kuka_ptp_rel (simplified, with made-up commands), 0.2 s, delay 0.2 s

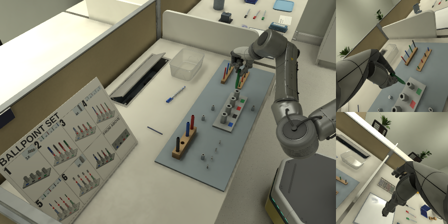R joints 64 76 -30 103 -105 89 -143, 605 -319 417, 0 0 -100, 100 0 0, 104, tips 9 -10 133, 25 112 135, 7 113 135, -11 113 131. L joints 38 47 -45 130 36 -77 43, 578 124 172, 6 -4 -100, -86 50 -7, 0, tips 17 -39 134, 17 -61 136, 7 -49 67, -11 -46 60. Torso joints 711. Base. Camera 394 1126 865, 33 -65 -69, -89 -46 1

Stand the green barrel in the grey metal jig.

L: PTP_REL {A1 -0.43, A2 -0.87, A3 -0.98, A4 -0.12, A5 -1.43, A6 -0.23, A7 0.33}
